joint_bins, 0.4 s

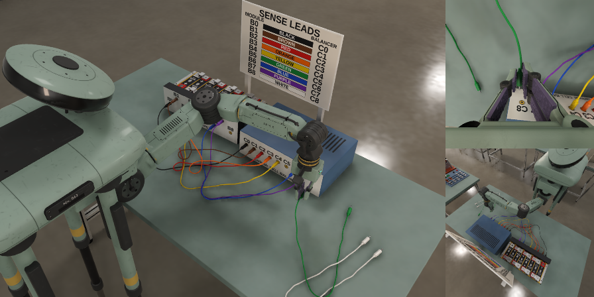R joints 4 109 88 83 -107 -94 -96, 619 -414 92, 2 -1 -100, -15 99 -1, 10. Torso joints 564. Base. Camera -273 -847 1138, 56 49 -67, 66 -75 0

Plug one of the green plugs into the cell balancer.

80 132 110 159 121 120 156 1 128 128 128 128
